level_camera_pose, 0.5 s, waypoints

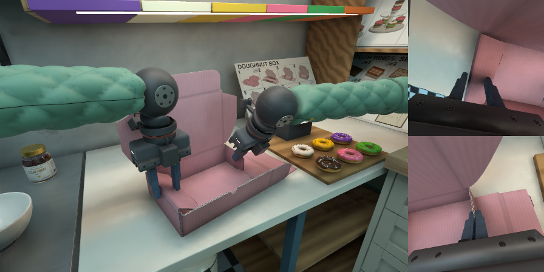R 85 310 545, -32 83 46, 82 0 57, 2. L -94 289 381, -1 100 -1, 82 1 57, 37. Base. Camera 354, -2 40 91, 100 4 0
R521577386468583546582500557002 L476572345499600499582501557037 B500500500

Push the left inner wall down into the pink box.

R521578386469583546582500557000 L477576346499600499582501557042
